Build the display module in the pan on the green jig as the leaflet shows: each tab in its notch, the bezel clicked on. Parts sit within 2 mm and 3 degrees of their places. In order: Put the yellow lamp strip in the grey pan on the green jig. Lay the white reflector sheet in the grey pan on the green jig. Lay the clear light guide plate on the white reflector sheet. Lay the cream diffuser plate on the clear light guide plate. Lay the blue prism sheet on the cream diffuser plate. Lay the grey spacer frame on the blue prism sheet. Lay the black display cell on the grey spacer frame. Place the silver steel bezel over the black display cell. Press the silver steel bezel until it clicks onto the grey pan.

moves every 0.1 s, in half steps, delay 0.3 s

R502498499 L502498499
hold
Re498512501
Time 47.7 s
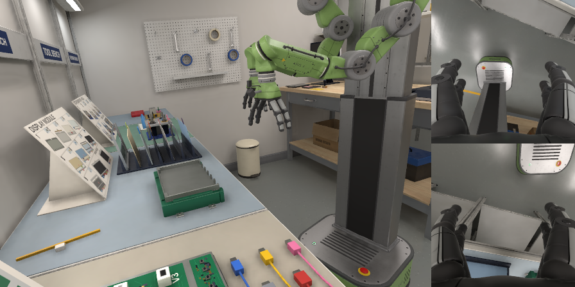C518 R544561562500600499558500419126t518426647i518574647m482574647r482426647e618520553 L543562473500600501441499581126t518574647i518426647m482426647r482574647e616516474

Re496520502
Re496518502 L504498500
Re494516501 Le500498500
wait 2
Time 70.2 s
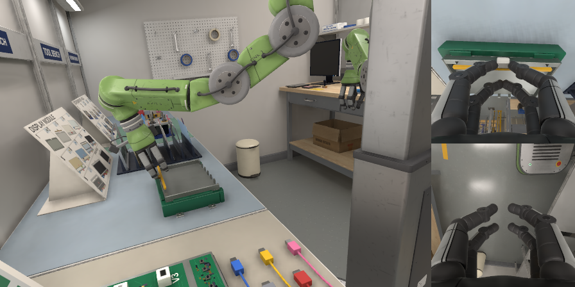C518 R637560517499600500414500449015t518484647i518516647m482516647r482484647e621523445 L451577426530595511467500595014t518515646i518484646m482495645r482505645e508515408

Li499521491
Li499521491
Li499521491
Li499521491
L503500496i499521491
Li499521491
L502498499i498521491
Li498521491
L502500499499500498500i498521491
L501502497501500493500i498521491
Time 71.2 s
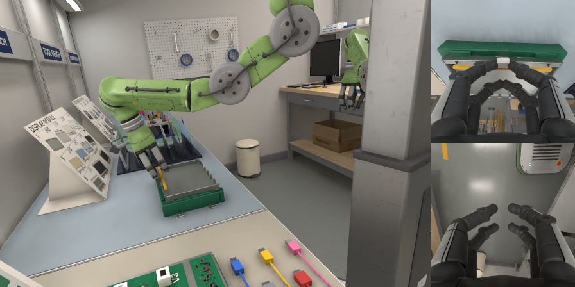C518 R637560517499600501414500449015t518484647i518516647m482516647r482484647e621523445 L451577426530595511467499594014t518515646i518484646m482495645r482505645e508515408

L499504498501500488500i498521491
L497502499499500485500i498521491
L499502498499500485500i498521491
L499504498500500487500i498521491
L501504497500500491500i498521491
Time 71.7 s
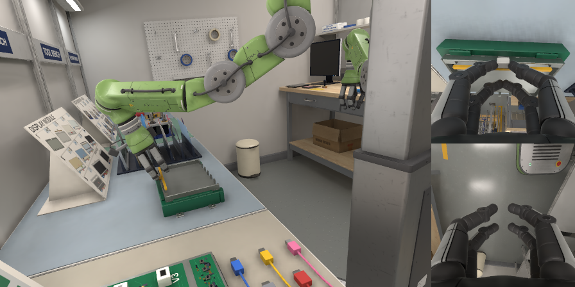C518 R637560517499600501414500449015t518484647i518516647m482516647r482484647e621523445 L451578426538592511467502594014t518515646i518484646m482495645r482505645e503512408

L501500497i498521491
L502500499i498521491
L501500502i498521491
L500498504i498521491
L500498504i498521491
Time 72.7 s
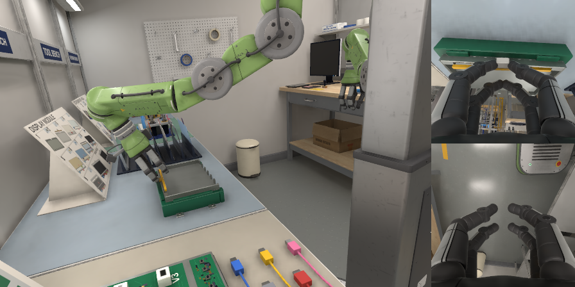C518 R637560517499600501414500449015t518484647i518516647m482516647r482484647e621523445 L451579426543589513468502595014t518514646i518484646m482495645r482505645e498511408

L503510496i498521491m500519490r500481490
L501510497i498521491
L499508498i498521491
L501506497i498521491
Li498521491
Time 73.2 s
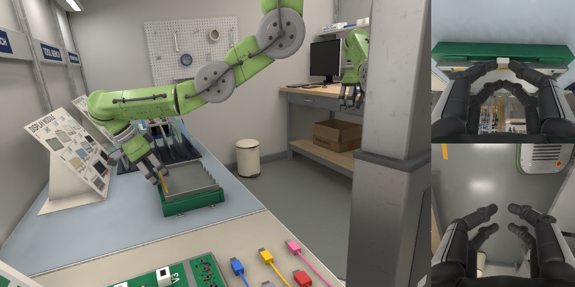C518 R637560517499600500414500449015t518484647i518516647m482516647r482484647e621523445 L451582426543589515468499595014t519514646i518484646m482495645r482505645e499513408

Li498521491
Li498521491
Li498521491
Lt500493497i499511496m500510495r500490495
Lt499500500i500501500m500501500r500499500
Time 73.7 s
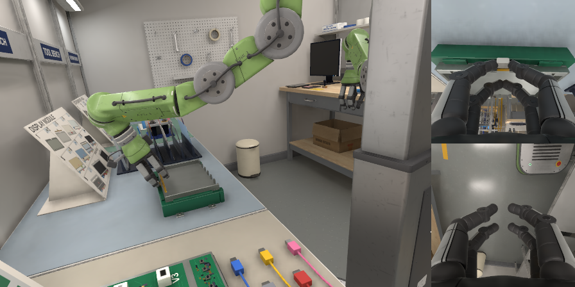C518 R637560517499600500414500449015t518484647i518516647m482516647r482484647e621523445 L451583425542589515468499595014t519514646i518484646m482495645r482505645e499513408

Lt500501500i500499500m500499500r500501500
Lt500501500i500498500m500499500r500501500
Lt500501500i500498500m500498500r500502500
Lt500502500i500498500m500498500r500502500
Lt500509500i500493500m500488500r500512500
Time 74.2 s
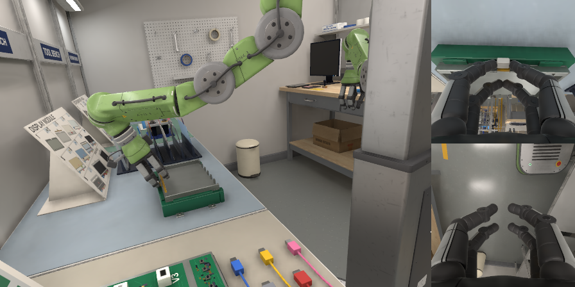C518 R637560517499600501414500449015t518484647i518516647m482516647r482484647e621523445 L451583425542589515468499595019t518517646i518482646m482493646r482507646e499513408

Lt500508500i500494500m500486500r500514500
Lt500504500i500497500
Lt500499500
hold
Lm500498500
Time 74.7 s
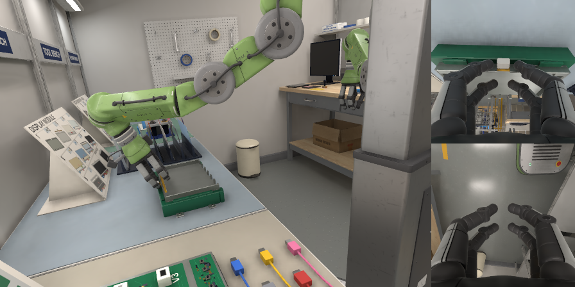C518 R637560517499600501414500449015t518484647i518516647m482516647r482484647e621523445 L451583425543589515468499595033t518525646i518476646m482480646r482520646e499513408

L502492499
L502482499
L502472499
L500462500
L500458500
L500460500e496468502
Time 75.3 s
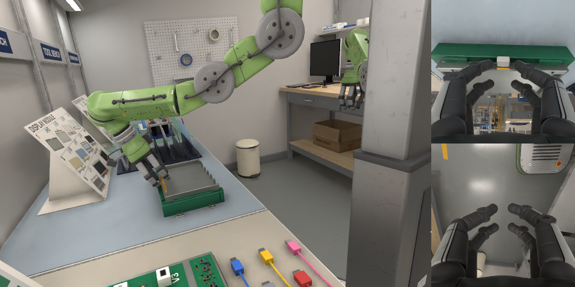C518 R637560517499600501414500449015t518484647i518516647m482516647r482484647e621523445 L451580425542589515468499595031t518523646i518477646m482477646r482522646e499512408

L502470499e496468500
L502486499
hold
hold
hold
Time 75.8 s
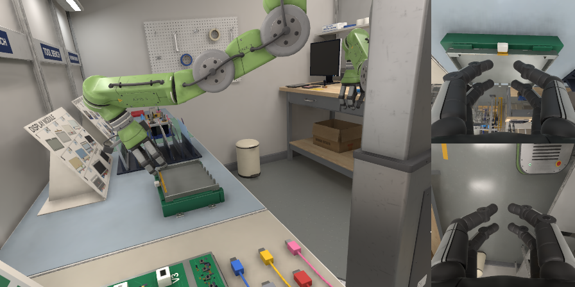C518 R637560517499600501414500449015t518484647i518516647m482516647r482484647e621523445 L451571426542589515468499595031t518523646i518477646m482477646r482522646e499506408

B501500501
B502498507
L502498499 B503495515
R503500501 B505493524
B508491531
B510488539
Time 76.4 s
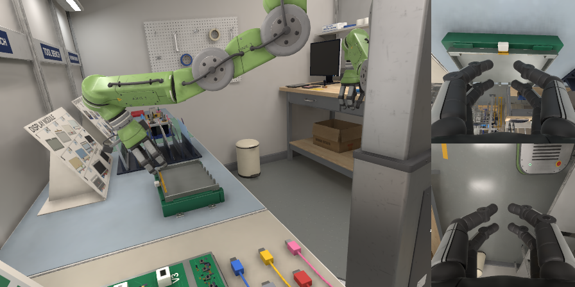C518 R636560518499600501415500448015t518484647i518516647m482516647r482484647e621523447 L450571424542589516466499594031t518523646i518477646m482477646r482522646e499506407

B511486546
B512485554
B514483559
L502498499 B516481565
B517480569
